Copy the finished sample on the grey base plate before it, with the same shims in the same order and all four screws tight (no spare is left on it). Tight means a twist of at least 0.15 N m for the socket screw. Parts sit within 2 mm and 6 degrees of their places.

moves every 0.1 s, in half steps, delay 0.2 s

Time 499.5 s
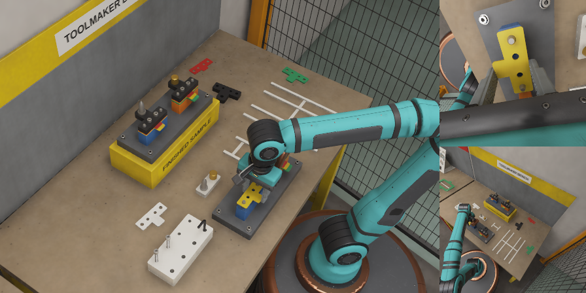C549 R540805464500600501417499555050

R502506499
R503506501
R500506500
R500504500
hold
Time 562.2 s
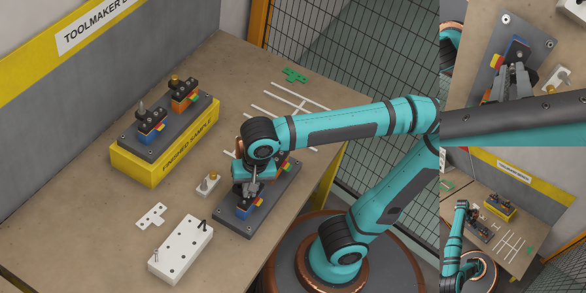C549 R536799460499600501401500489012

R502510498
R504510498
R502498500
hold
hold
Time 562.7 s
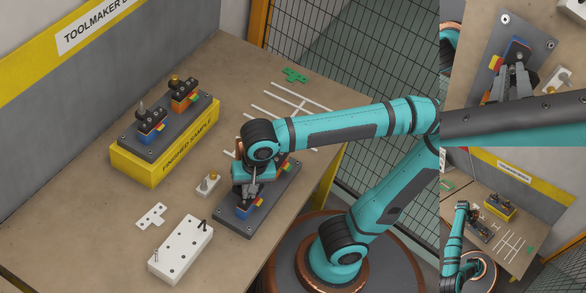C549 R536801460499600501401499489012

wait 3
R504498498
R502500498
hold
hold
R502500498500540500500
R502500498500578500500
R502500498500606500500
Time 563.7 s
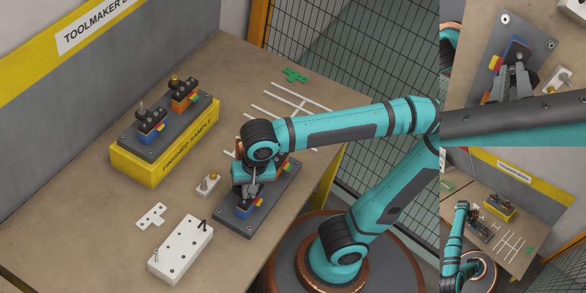C549 R536801460499600501401499490012

R502498498500612500500
R501498498500612500500
R504498498500612500500
R503498498500612500500
R501498499499606501500
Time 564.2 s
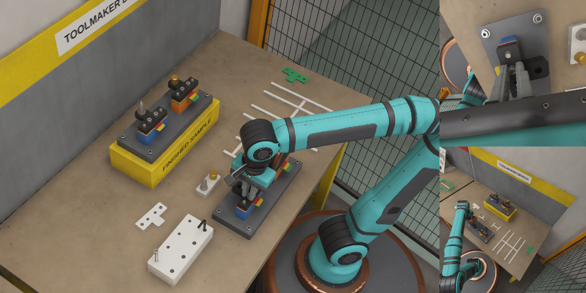C549 R536801460500600501423499564012

R503498500499574502500
hold
hold
hold
hold
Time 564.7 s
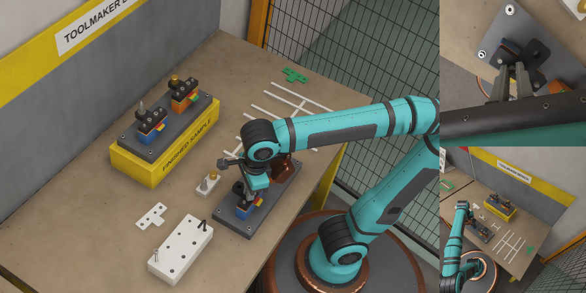C549 R536801460500600501471499596012

R502500501499500498514
R502500501499500498512
R502498499500500500500
hold
R502492499
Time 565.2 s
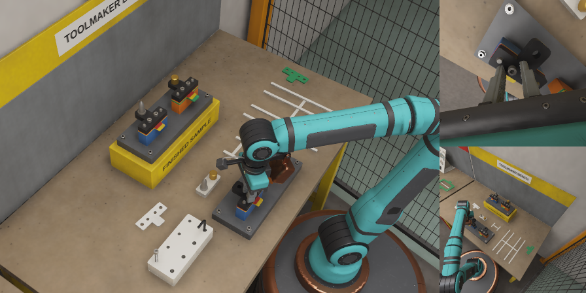C549 R536801461501600500472500596024

R501482498
R497468495500498500500
R492458491500494500500
R480460484500486500500
R467476473500478500500
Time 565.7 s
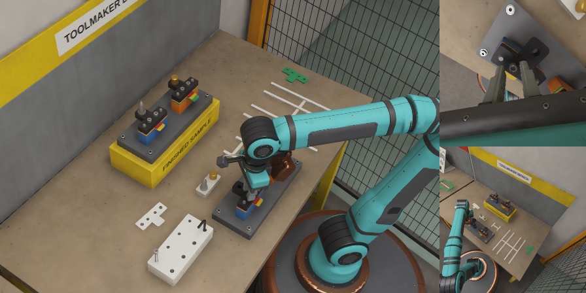C549 R535798460500600501471499596024

R455488466500470500500
R446498461500464500500
R444498458500462500500
R443500458500462500500
R441498459500462500500
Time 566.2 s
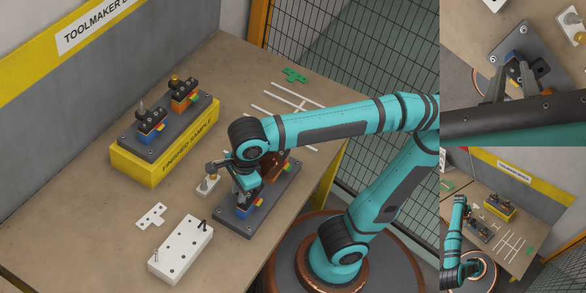C549 R526794454500600501452499588024

R443498460500462500500
R441498458500462500500
R443498456500462500500
R442498456499460501500
R442498458499462501500
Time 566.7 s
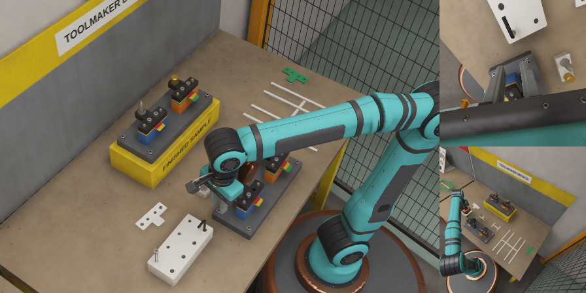C549 R513794444501600501429499570024

R444498460498462501500
R445498461500462500500
R444500460500462500500
R443498459500462500500
R443496456498462501500
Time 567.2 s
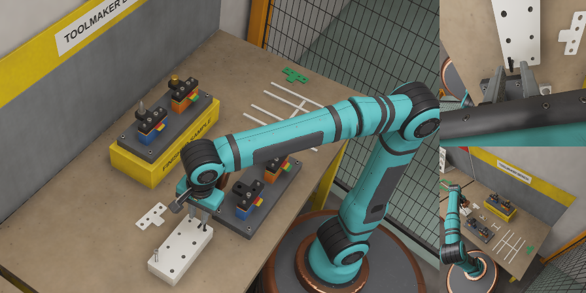C549 R500794435500600501411500546024

R445494455498460501500
R445494457499460503500
R447500458501462502500
R449502461500464500500
R454500462500466500500
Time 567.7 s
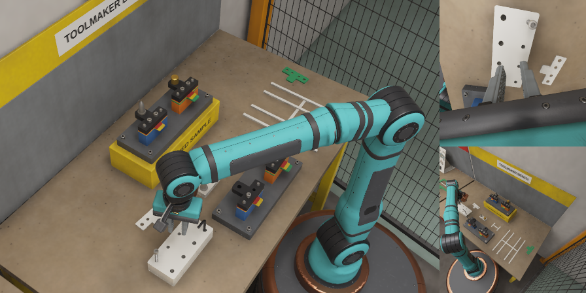C549 R487794425500600501401500517024

R459500465500470500500
R463502469500474502500
R472512478498480502500
R485522487498488502500
R494526496500494500500
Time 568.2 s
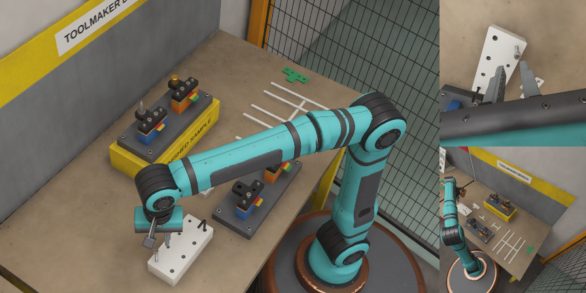C549 R477795417500600502400500493024

R500522500500498500500
R502514500
R502506500
hold
hold
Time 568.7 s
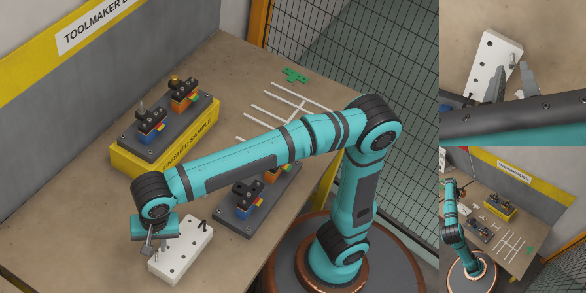C549 R475800416500600501401500489024

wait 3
R504496502
hold
R504496502
hold
hold
R504502502
R504506504
R504510502
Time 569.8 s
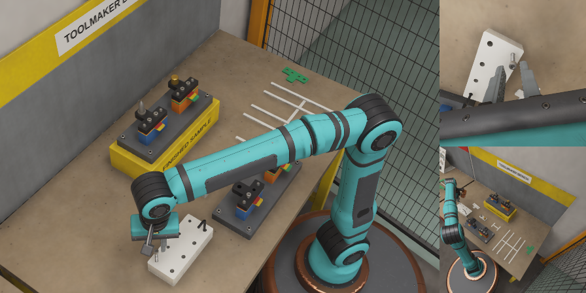C549 R475800416499600501401500489024

R502510502
R502512500
R502512502
R504510502
R504508500
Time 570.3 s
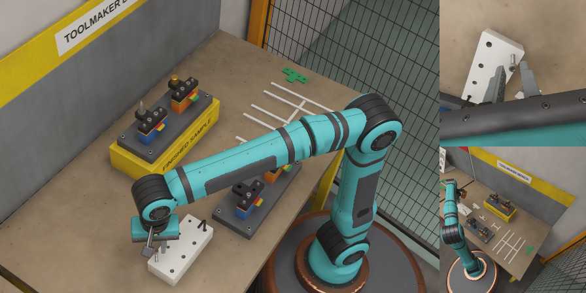C549 R475803417500600501401500489024

R502504500
hold
hold
hold
R504496500500500500476
hold
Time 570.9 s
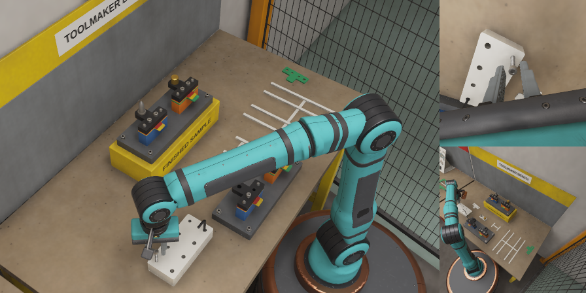C549 R475805417499600501401500489024

hold
hold
R502498502
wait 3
R502494500
R502490500
R502486500
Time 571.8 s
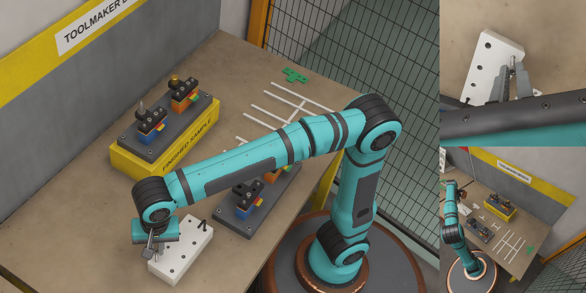C549 R475805417500600501401500489012

R502482500
R500482500
R502482500
R502484502
R502482502
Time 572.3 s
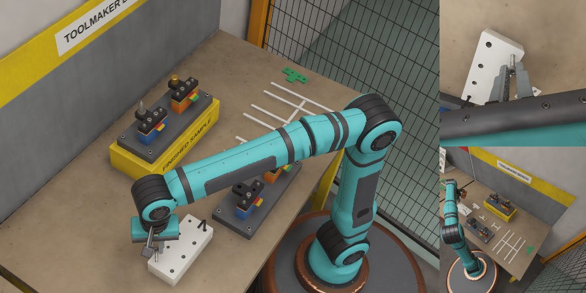C549 R475802417500600501401500489012

R502482500
R504484500
R504484500
R504484500
R502484500
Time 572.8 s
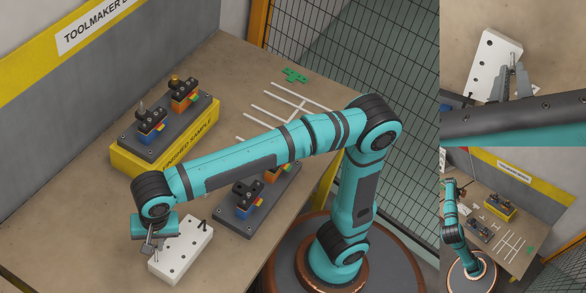C549 R475799417500600501401500489012

R502486500
R502484500
R502484500
R502484500
R502486500
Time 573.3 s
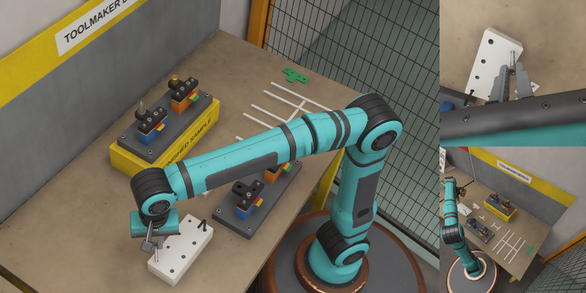C549 R475796417500600501401500489012

R502488502
hold
hold
hold
R504486500
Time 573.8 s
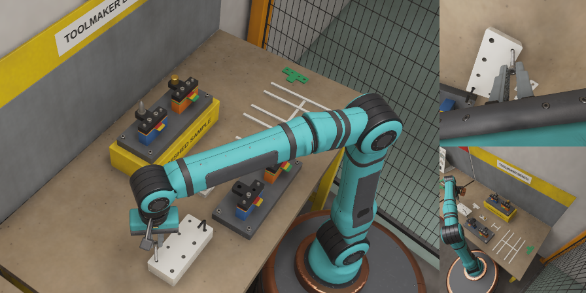C549 R475794417500600501401500489012

R504474500
R506454501
R506436501
R506418503
R511408507
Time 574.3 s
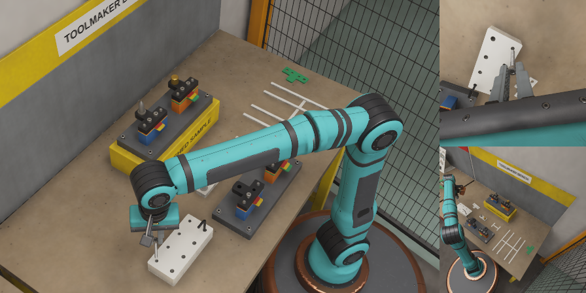C549 R475789417500600501401500489012

R533424526
R561450545
R580474559
R587486566
R585496566
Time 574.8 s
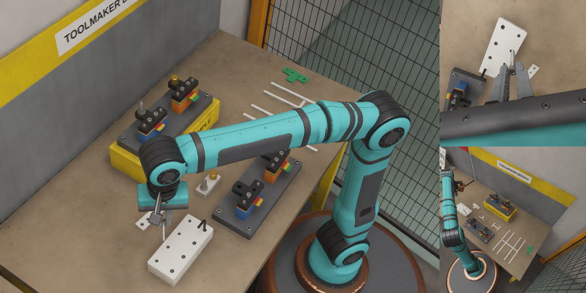C549 R482774422499600501401500489012

R584500564
R582500563
R584498564
R590496564
R593494567
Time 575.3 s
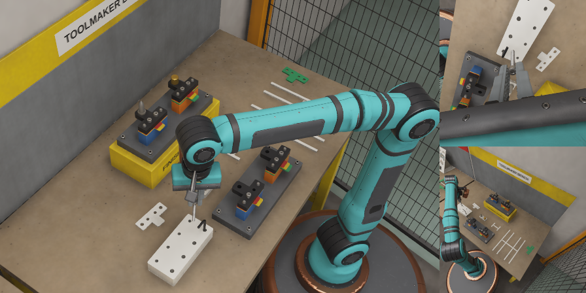C549 R500774436499600501401499489012

R595494567
R595496569
R591498568
R589498566
R586498564
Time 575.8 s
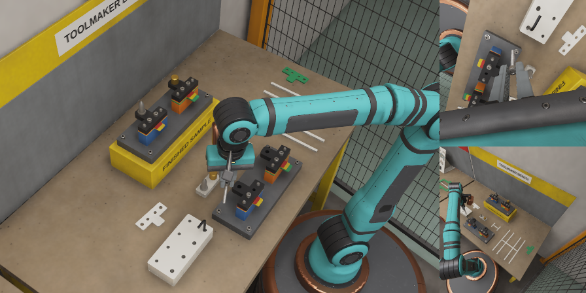C549 R520773451499600501401499489012

R582500561
R571504554
R557508545
R535520528
R517528514
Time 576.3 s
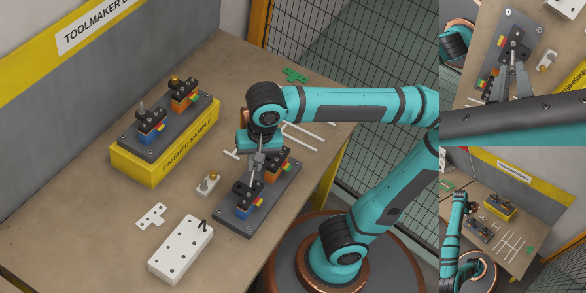C549 R538774464499600500401499489012

R504528504
R500520500
hold
hold
hold
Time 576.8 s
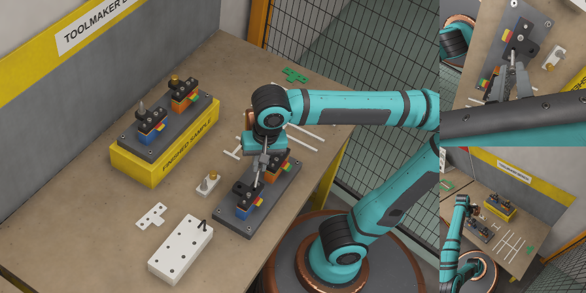C549 R540779467500600501401500489012

hold
hold
R500500498
hold
R500500498
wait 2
R500500498
R498500496
R498502496
R500502498
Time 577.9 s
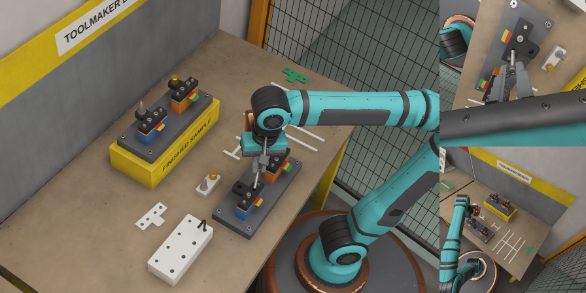C549 R540780467500600501401500489012

R502502498
hold
hold
hold
R502500500
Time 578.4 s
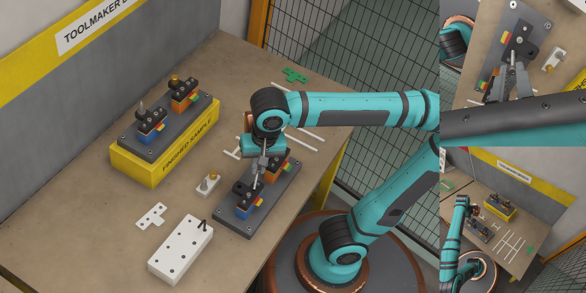C549 R540781466500600501401500489012

R502502502
R502506502
R502508500
R500510498
R500510500
R500510500
R500510500
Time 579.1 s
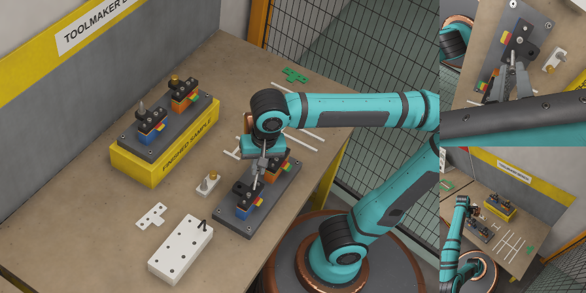C549 R540782467499600501401500489012

R500508500
R502508500
R502508500
R502510500
R500510500
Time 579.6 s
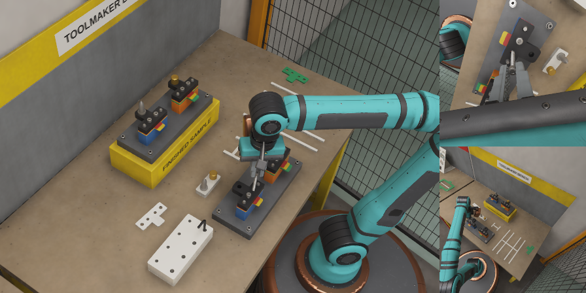C549 R540785467500600501401500489012

R502512498
R502512498
R502512498
R500510500
R500510500
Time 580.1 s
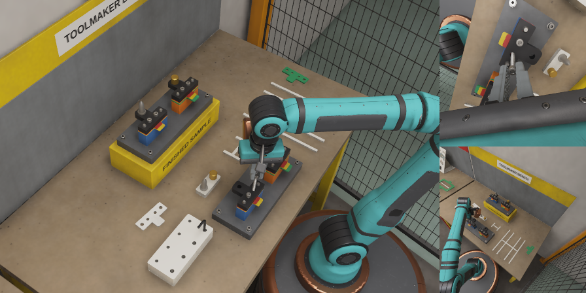C549 R540788467500600501401500489012

R500510500
R502512498
R502512498
R500512498
R500510500
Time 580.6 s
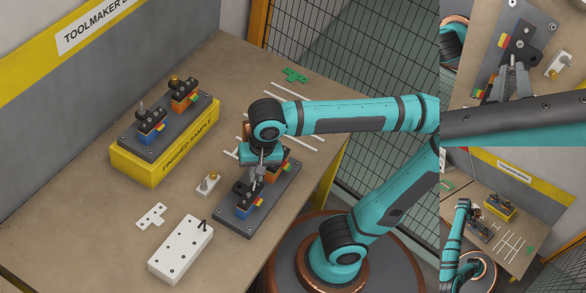C549 R540790467500600501401500489012

R500510500
R502510500
R502510498
R502510498
R500510498
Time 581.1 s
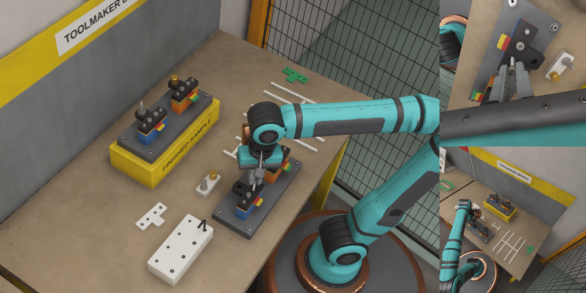C549 R539793467500600501401500489012

R502510498
R502512500
R502512500
R502512500
R500510500
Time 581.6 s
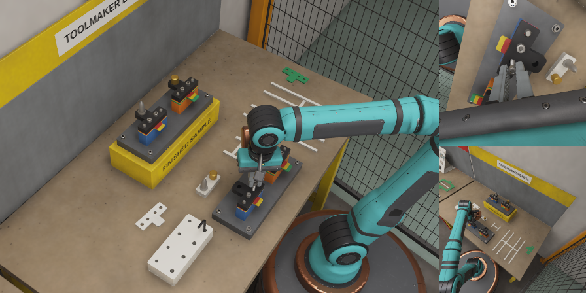C549 R540796467500600501401500489012

R500512500
R500512500
R502510498
R502510500
R502510500
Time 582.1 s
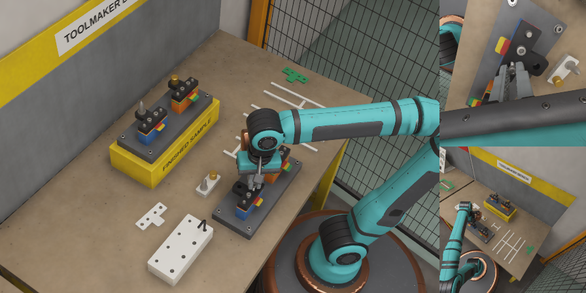C549 R539799467500600501401500489012

R502512500
R502510500
R500510500
R500498500
hold
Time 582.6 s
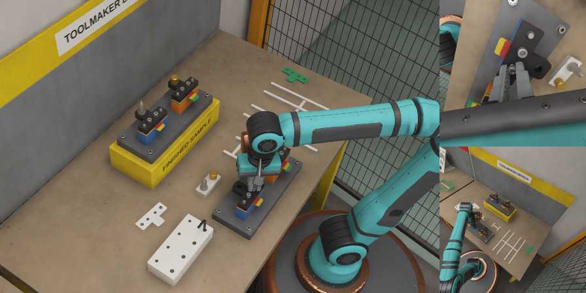C549 R540801467500600501401500489012

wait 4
R500498498
hold
hold
R502500498500538500500
R502500498500578502500
R502500498500606502500
R502500498500612500500
R501500498500612500500
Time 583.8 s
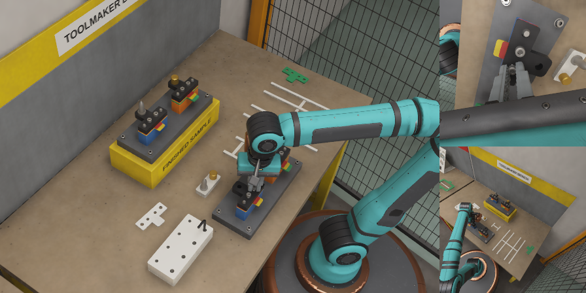C549 R540801467499600501400499509012

R501500497500612500500
R500500497498612501500
R500500497499606501500
R498500499499574502500
R498500499500538500500
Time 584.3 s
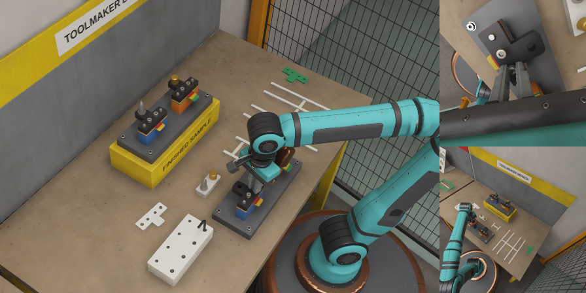C549 R540801467500600501442499582012

hold
hold
hold
R500498500500500500500
hold
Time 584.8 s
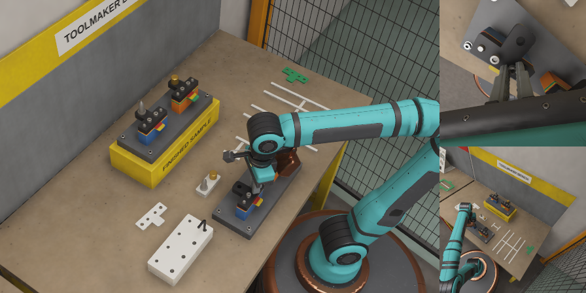C549 R540802467501600501473499596012

hold
hold
R500498500500500500500
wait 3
R500498500500498500514
R500498500500498500512
hold
R502498499
hold
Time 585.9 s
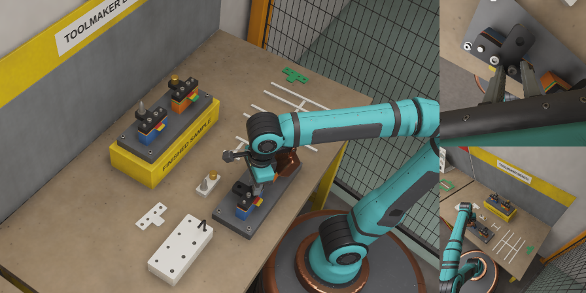C549 R540802467501600501473499596024

R502492499
R499482498499498502500
R493470494499496502500
R489460488500492500500
R477464479502484499500
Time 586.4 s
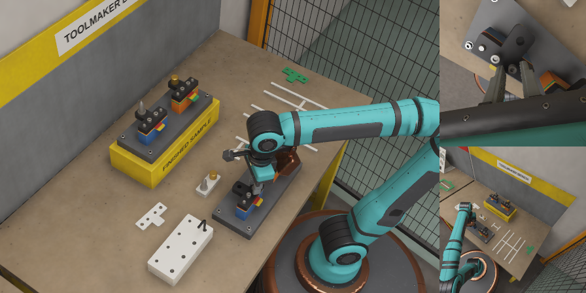C549 R540800467501600501472499596024

R462476467503476497500
R449490458503468497500
R442498450501464496500
R438500447502462496500
R434500444502462496500
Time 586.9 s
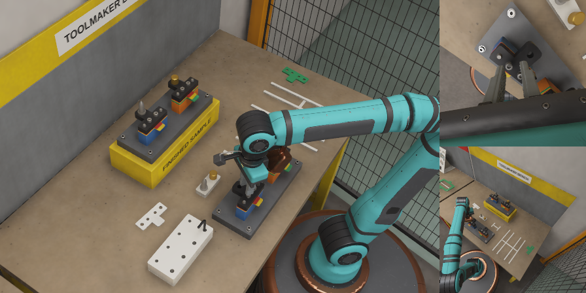C549 R532794460502600503457498590024

R432500442503462495500
R431498442502462497500
R437498444502462497500
R444500452503466497500
R451500458503470497500
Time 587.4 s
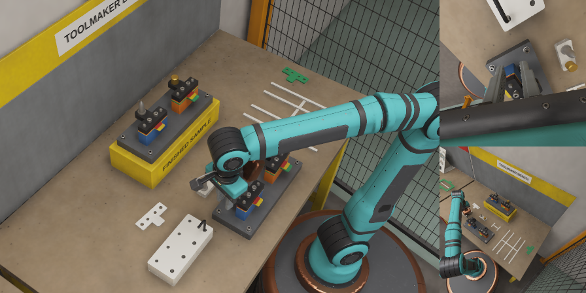C549 R517795448504600506433499574024

R457498466501474499500
R467502473502478499500
R477510480500484500500
R486516488
R495516496500496500500
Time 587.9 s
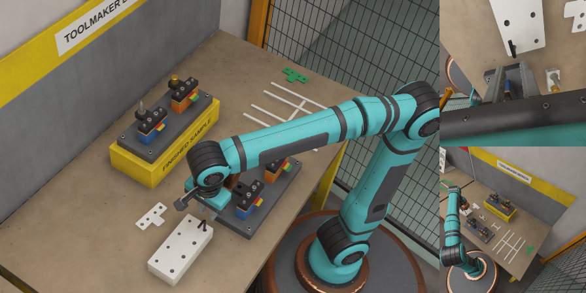C549 R507795440505599509418499558024

R501510502
hold
hold
hold
hold
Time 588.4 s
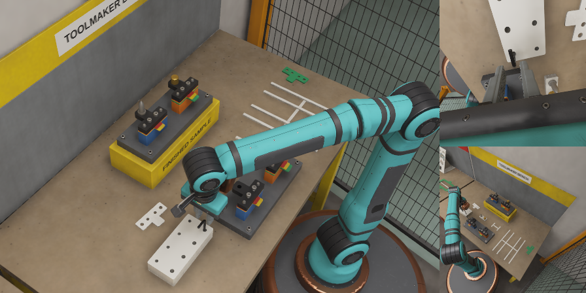C549 R505798439505599509417499555024

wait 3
R502508503498500501500
R503518505
R503528505497500502500
R504532502
R504534502497500502500
R504534502
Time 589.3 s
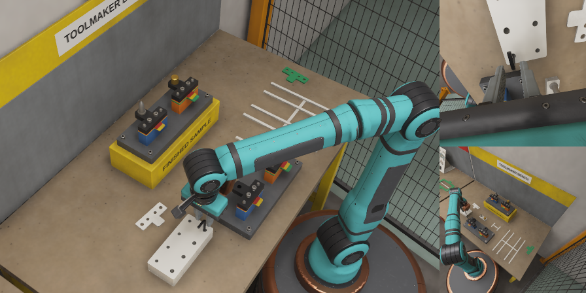C549 R505802439504600508417499555024

R502534503497500502500
R502532503
R502532503497500502500
R502532503
R501532502497500502500
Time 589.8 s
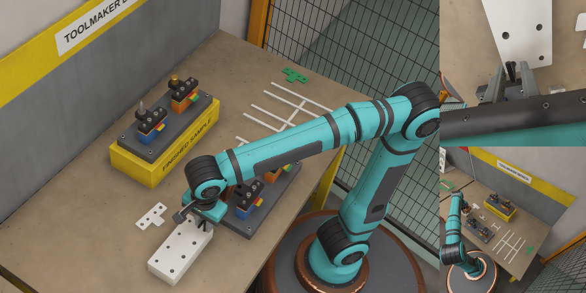C549 R505810440503600506417499555024

R502532503
R502534503497500502500
R502534506
R503548508498500501500
R504560509500500500500
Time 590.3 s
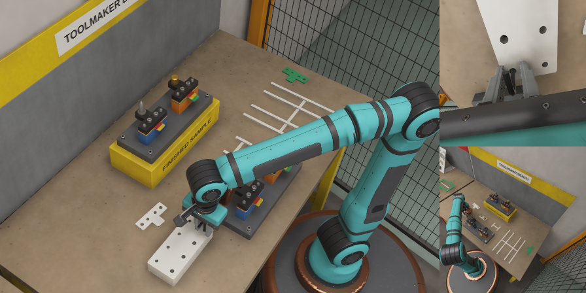C549 R505815440501600503417500555024

R504574509502500499500
R498500501500500500500
hold
hold
hold
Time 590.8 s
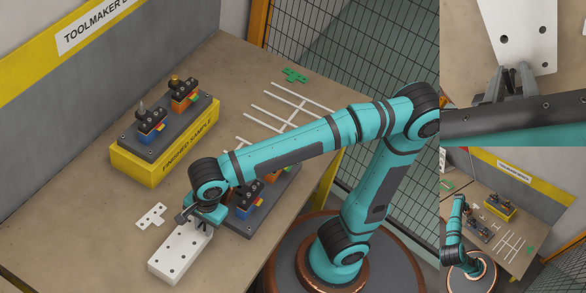C549 R505815440500600500417500555024

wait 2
R503498501
R503496498
hold
R503492498
R503488501
R504484502
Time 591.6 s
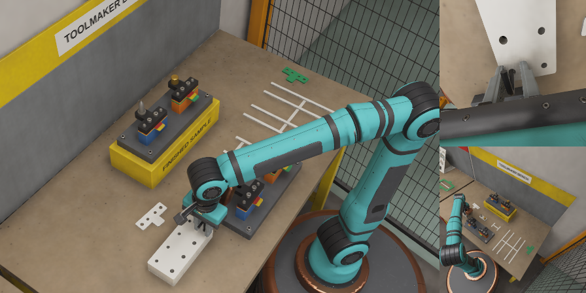C549 R505815440500600501417500556024

R504484502502500499500
R507484503
R507484503
R507486503
hold
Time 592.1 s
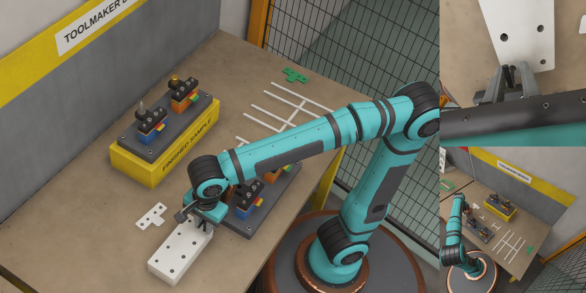C549 R505813440501600501417500555024

hold
hold
hold
R502498499500500500476
hold
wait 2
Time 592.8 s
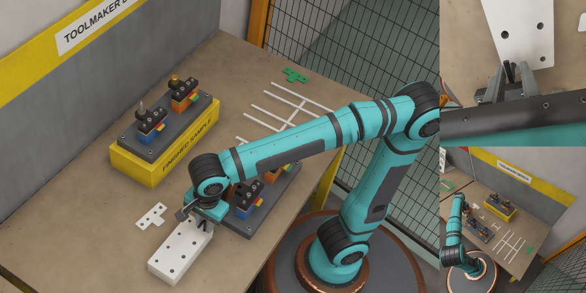C549 R506811440501600501417500555021

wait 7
R503494501
R503488501
R503484501
R503482501
R503484501
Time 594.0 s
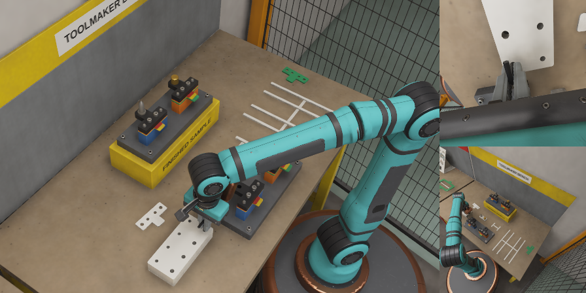C549 R506810440501600501417500555006

R504482499
R504482499
R503482501
R503484501
R502484499
